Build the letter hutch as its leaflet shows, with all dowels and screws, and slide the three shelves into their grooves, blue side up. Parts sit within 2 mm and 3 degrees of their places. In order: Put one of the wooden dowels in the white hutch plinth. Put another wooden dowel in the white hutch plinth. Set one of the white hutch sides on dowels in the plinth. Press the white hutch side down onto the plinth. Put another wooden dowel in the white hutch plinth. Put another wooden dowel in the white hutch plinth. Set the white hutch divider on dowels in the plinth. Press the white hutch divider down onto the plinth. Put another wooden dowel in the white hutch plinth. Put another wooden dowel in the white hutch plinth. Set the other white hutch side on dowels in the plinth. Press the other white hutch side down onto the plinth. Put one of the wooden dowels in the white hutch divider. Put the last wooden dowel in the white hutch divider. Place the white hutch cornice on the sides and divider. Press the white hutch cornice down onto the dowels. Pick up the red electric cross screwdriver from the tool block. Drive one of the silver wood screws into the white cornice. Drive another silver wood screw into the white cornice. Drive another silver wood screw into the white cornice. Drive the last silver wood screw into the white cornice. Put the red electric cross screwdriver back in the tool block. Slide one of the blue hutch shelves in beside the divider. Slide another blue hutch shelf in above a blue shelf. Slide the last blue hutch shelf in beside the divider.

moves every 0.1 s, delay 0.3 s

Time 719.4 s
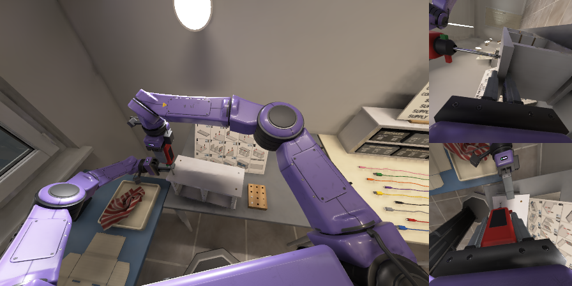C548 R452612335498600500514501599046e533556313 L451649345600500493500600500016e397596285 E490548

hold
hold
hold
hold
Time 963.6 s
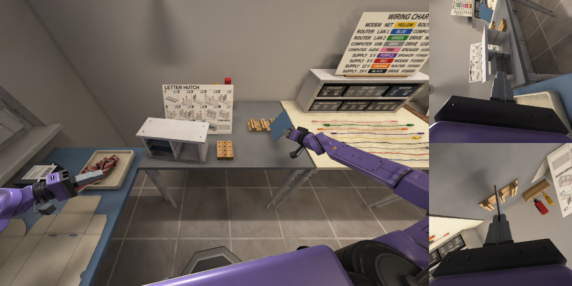C548 R590635388479550584410456503003e628578266 L391622322573531561476595480000e367589208 E490548

R468502473501501515500
R468502473502501515500
R468502473502500515500
R467501474502500516500
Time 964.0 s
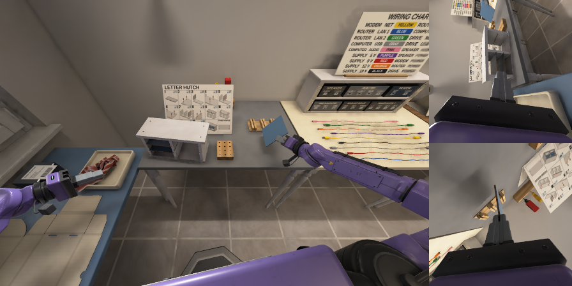C548 R578636378471544585420440504003e629578262 L391622322573531561476595480000e367589208 E490548

R467501474501501516500
R466501473501501515500
R466501472501501515500
R466502473501500515500
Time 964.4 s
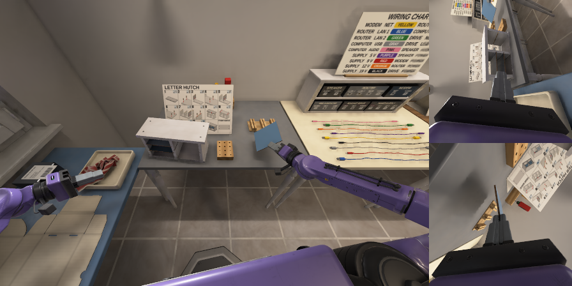C548 R568636369465537586431428503003e629579259 L391622322573531561476595480000e367589208 E490548

R467502473501500515500
R467502473501500515500
R468502473501501515500
R467502473501501514500e494506521
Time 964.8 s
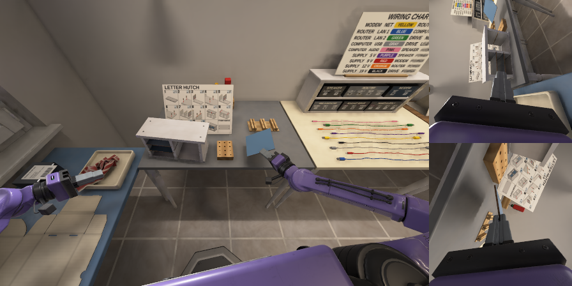C548 R554637358460527587449414503003e629580261 L391622322573531561476595480000e367589208 E490548

R467502474501501513500
R466502475501501511500
R465502475501500509500
R464503476501500507500e481512538
